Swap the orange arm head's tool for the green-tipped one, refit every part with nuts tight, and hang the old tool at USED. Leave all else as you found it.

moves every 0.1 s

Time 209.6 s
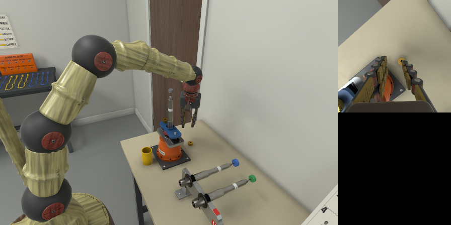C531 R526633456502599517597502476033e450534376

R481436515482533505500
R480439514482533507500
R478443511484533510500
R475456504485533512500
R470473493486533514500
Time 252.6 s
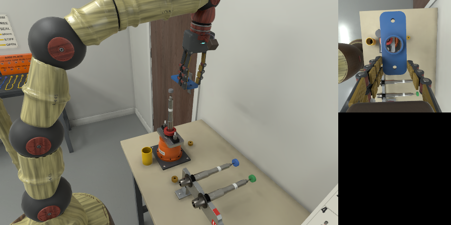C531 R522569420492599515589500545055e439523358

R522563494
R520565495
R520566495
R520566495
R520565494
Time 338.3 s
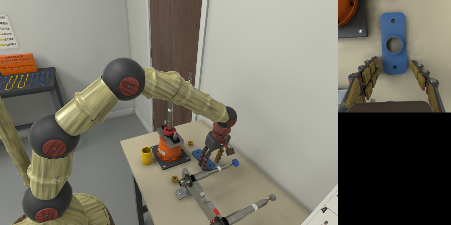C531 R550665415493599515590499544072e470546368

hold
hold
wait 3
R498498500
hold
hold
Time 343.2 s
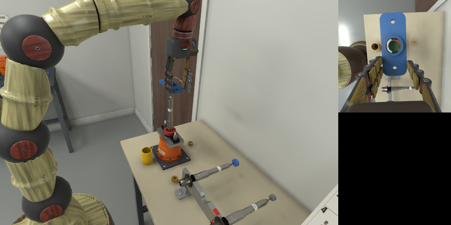C531 R508572424493599514590500545055e428522354

hold
hold
hold
R501498498
hold
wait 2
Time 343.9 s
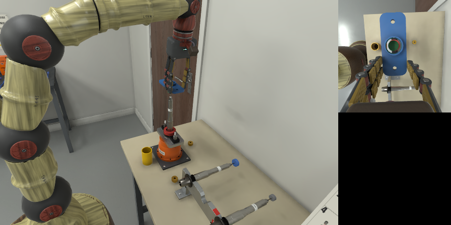C531 R508572424493599514590500545055e428522354

R499500497
R499504497
R500511497
R500518498
R500529498
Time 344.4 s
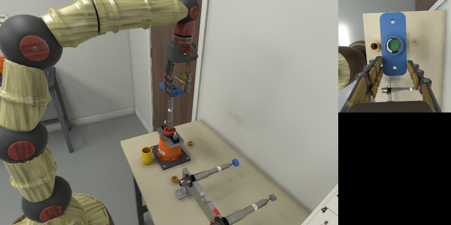C531 R508577424493599515590500545055e428522354

R499537498
R499545498
R499550499
R500553499e506501504
R500552499
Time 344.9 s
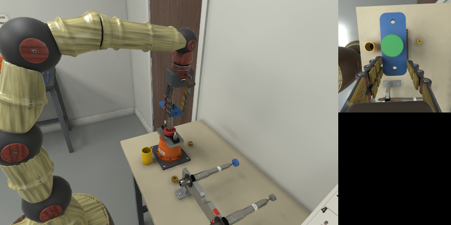C531 R508601424493599514590500544055e428523354

R500545499
R499536498
R499523498
R499514498
R500509499
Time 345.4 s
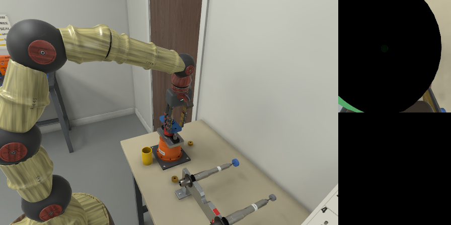C531 R508619424493599515590499544055e430524355

R499509499
R499509499
R500508498
R500507498
R500507498
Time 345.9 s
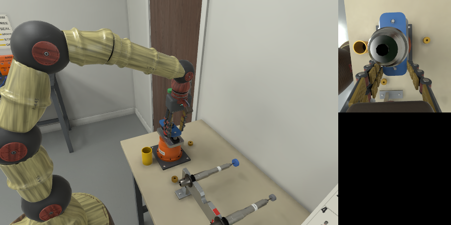C531 R508625424493599514590500544055e431525356

R500505499
R499503499
hold
R499499498
hold
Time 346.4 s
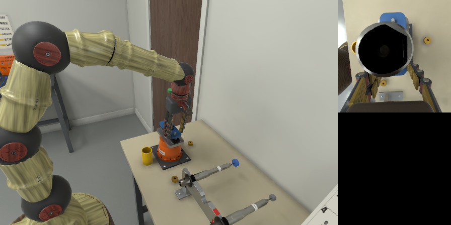C531 R508627424494599515590499544055e431525356

hold
R500500498500500500515
R500500498500500500513
hold
hold
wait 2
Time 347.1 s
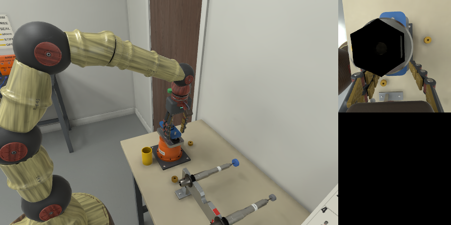C531 R508627424493599515590500544068e432525356

hold
hold
R500496499
R500494499
R499490496499499500500
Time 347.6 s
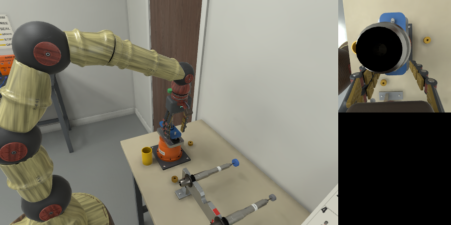C531 R508626424493599514590500544068e431525356

R499486490498497499500
R498484479496493497500
R497485467493489495500
R496495458489485493500
R497510455487481490500
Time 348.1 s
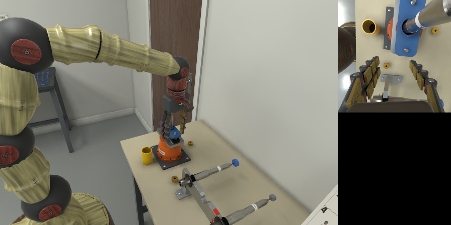C531 R507621410500600502580499560068e425523352

R497528459486478488500
R498542466486477486500
R499551474487477486500
R499555480489478486500
R499552486491481487500
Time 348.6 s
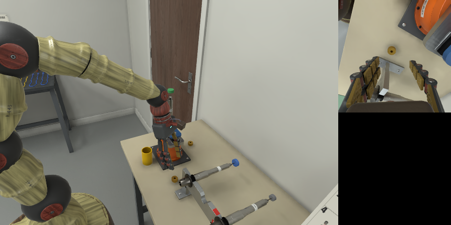C531 R506645396526595485551500586068e419525349

R498544489494486489500
R499530493497491492500
R499518496499495496500
R499508498
hold
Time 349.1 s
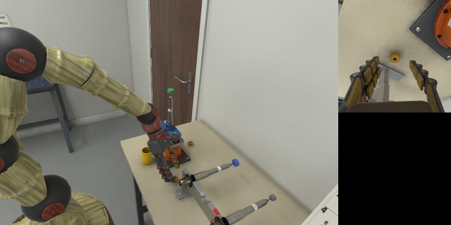C531 R506657393537592484541500591068e420527350

R500500499
hold
hold
R500502499500499499465
R501506499
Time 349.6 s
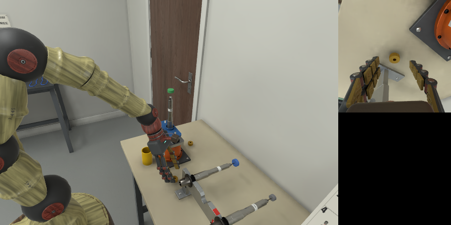C531 R506658393537591484540499592068e421528351

R501511498
R501514499
R500512499
R499506499
R499501499
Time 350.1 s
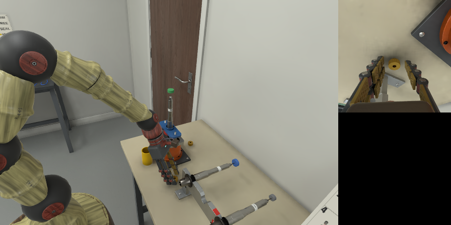C531 R507664393537591484540499592042e424529353

hold
hold
hold
R500499498500500500483
hold
hold
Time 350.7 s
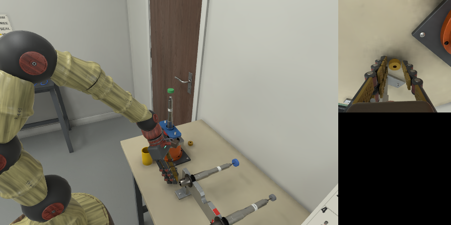C531 R507664393537591484540500592031e424529353

hold
hold
hold
hold
hold
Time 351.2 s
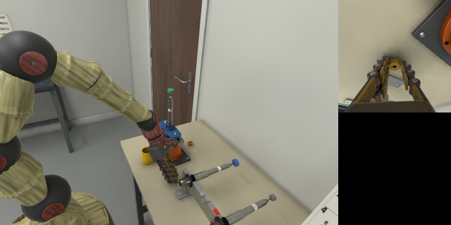C531 R507664393538591484540499592026e424529353

R499497499
R499494500
R495487503500498500500
R489479507500494500500
R480469513500490500500
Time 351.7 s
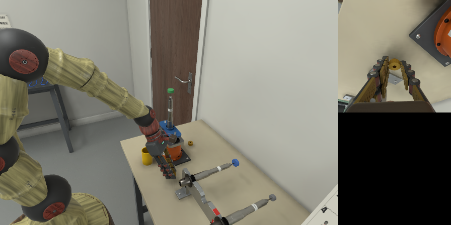C531 R505660395538591485537500593026e420528351

R471461520500486500500
R465456525500483501500
R461454528500482501500
R460453529501481502500
R460452529500480502500
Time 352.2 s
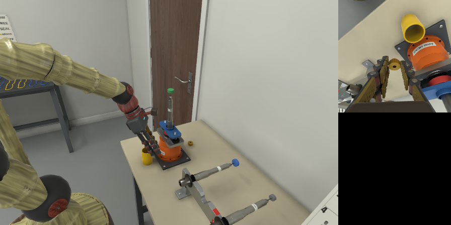C531 R485636410541591498505499600026e406524335

R462453530500480502500
R464454531500480501500
R474459532501480501500
R489467534501480501500
R509477538500480501500
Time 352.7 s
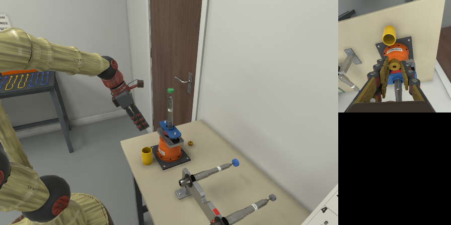C531 R472616426539591512470500595026e404523326

R529487541500480501500
R540495540501481500500
R544499535501483500500
R538501526501486499500
R529503516501490499500
